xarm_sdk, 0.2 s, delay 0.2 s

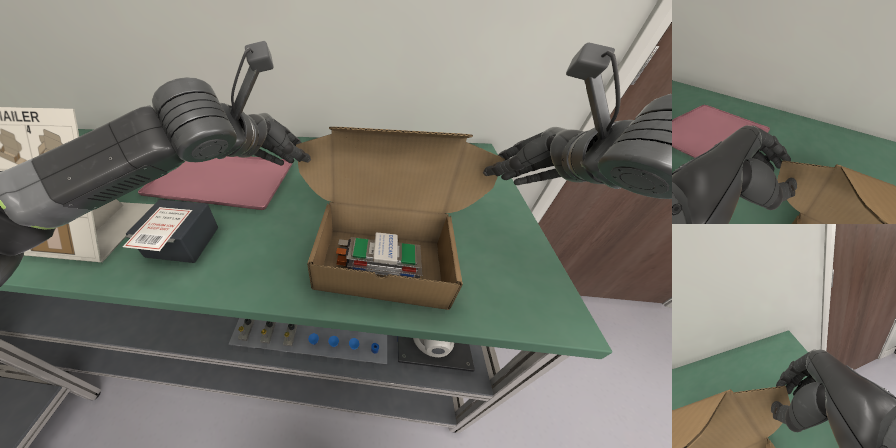R 606 -186 190, 42 57 -71, 80 -60 0, 18, tips 15 31 124, 21 63 125, 4 64 125, -12 65 122, -28 65 109. L 615 158 190, 39 -59 -71, -84 -55 0, 22, tips 15 -30 124, 21 -66 125, 4 -67 125, -12 -66 122, -27 -68 109. Base. Head 9 34. Camera 166 14 446, 71 13 -69, 15 -99 -3
right.set_servo_cartesian([606.5, -185.9, 190.3, -179.8, -44.8, 53.1])
right.set_gripper_position(155)
right.move_thumb(15.3, 30.8, 124.3)
right.move_index(21.0, 62.8, 125.4)
right.move_middle(4.3, 63.9, 125.3)
right.move_ring(-12.4, 64.8, 121.9)
right.move_little(-27.8, 64.8, 109.1)
left.set_servo_cartesian([615.4, 157.6, 190.5, 180.0, -45.0, -56.6])
left.set_gripper_position(191)
left.move_thumb(15.4, -30.0, 123.7)
left.move_index(20.6, -66.0, 125.1)
left.move_middle(4.0, -67.1, 125.2)
left.move_ring(-12.4, -66.4, 121.6)
left.move_little(-27.1, -68.1, 109.0)
base.move(0.0, 0.0, 0.0)
head.move(9.0, 33.9)

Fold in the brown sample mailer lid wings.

right.set_servo_cartesian([607.1, -184.2, 188.4, -180.0, -44.9, 53.2])
right.set_gripper_position(95)
right.move_thumb(15.3, 33.6, 124.4)
right.move_index(21.0, 58.2, 125.3)
right.move_middle(4.3, 58.9, 125.2)
right.move_ring(-12.4, 56.4, 122.0)
right.move_little(-27.7, 60.0, 109.1)
left.set_servo_cartesian([616.1, 155.0, 188.6, 180.1, -45.1, -56.7])
left.set_gripper_position(100)
left.move_thumb(14.9, -34.3, 124.3)
left.move_index(20.6, -58.7, 125.6)
left.move_middle(4.0, -58.8, 125.7)
left.move_ring(-12.4, -57.7, 121.6)
left.move_little(-27.1, -60.7, 109.0)
base.move(0.0, 0.1, 0.0)
